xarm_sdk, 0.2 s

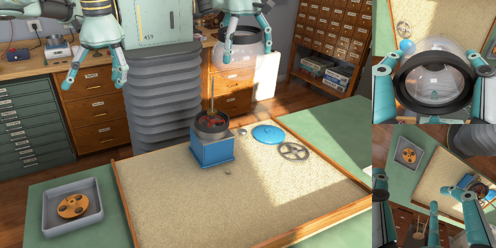R 497 -222 1136, 0 0 -100, -6 100 0, 82, tips 0 -101 137, 20 12 146, -20 11 146. L 500 114 1166, 0 0 -100, 63 -78 0, 131, tips 0 76 148, 63 -35 147, -63 -35 147. Base. Camera 1120 -246 1393, -80 26 -55, 33 94 -3
right.set_servo_cartesian([497.2, -222.3, 1135.7, 179.8, 0.0, -176.6])
right.set_gripper_position(493)
right.move_thumb(0.0, -101.3, 136.8)
right.move_index(20.2, 11.5, 146.2)
right.move_middle(-20.0, 11.4, 146.3)
left.set_servo_cartesian([499.9, 114.0, 1165.7, 179.9, -0.3, 38.9])
left.set_gripper_position(785)
left.move_thumb(0.0, 76.4, 148.0)
left.move_index(63.3, -35.1, 147.3)
left.move_middle(-63.0, -34.8, 147.3)
base.move(0.0, 0.0, 0.0)

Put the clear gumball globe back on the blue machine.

right.set_servo_cartesian([496.9, -222.5, 1135.8, 179.8, 0.1, -176.7])
right.set_gripper_position(492)
right.move_thumb(0.0, -100.9, 137.2)
right.move_index(19.7, 11.1, 145.7)
right.move_middle(-19.7, 10.8, 145.6)
left.set_servo_cartesian([463.6, 74.7, 1147.7, 180.1, 0.2, 42.4])
left.set_gripper_position(696)
left.move_thumb(0.0, 51.7, 151.9)
left.move_index(21.7, -12.6, 146.6)
left.move_middle(-22.4, -12.2, 146.7)
base.move(0.2, -0.1, 0.0)
